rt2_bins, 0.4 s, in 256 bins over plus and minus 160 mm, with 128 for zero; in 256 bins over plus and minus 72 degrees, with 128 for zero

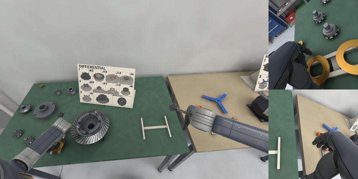R 435 -248 220, 0 0 -100, 91 -42 0, 83, tips 15 -2 124, 21 96 125, 4 96 125, -13 97 121, -27 96 107. L 336 487 20, 0 0 -100, 34 -94 0, 64, tips 15 7 124, 15 -100 125, 6 -44 74, -10 -40 67, -21 -39 60. Base. Camera 112 5 798, 67 4 -74, 5 -100 0

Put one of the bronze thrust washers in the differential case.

0 128 128 128 128 128 128 34 128 128 128 128 128 128 128 128 128 128 128 128 128 128 128 129 128 127 128 128 128 92 128 124 128 128 132 128 128 128 128 128 128 128 128 128 128 128 128 128
